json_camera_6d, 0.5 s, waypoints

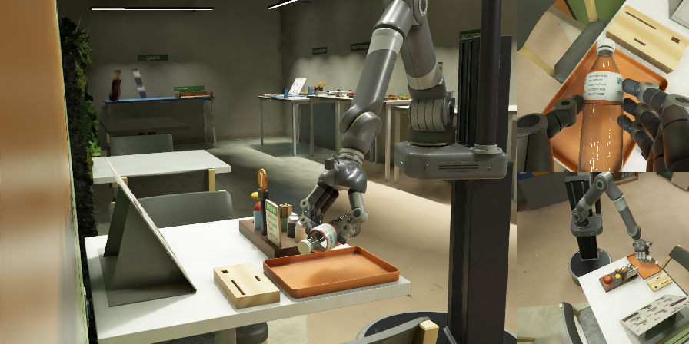R 166 141 1285, -31 92 -25, -77 -9 63, 52, tips 0 -38 175, 30 34 177, 0 37 178, -30 35 178. Base. Camera 1214, -3 -98 -18
{"arm": {"position": [0.166, 0.141, 1.285], "rotation": [-0.560, -0.390, -0.731, -0.768, -0.086, 0.635], "gripper": 0.052, "thumb": [0.000, -0.038, 0.175], "index": [0.030, 0.034, 0.177], "middle": [0.000, 0.037, 0.178], "ring": [-0.030, 0.035, 0.178]}, "base": [0.000, 0.000, 0.000]}

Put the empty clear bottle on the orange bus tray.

{"arm": {"position": [0.169, 0.200, 1.296], "rotation": [-0.630, -0.393, -0.670, -0.691, -0.110, 0.715], "gripper": 0.037, "thumb": [0.000, -0.028, 0.173], "index": [0.030, 0.030, 0.177], "middle": [0.000, 0.029, 0.176], "ring": [-0.030, 0.030, 0.177]}, "base": [0.000, 0.000, 0.000]}
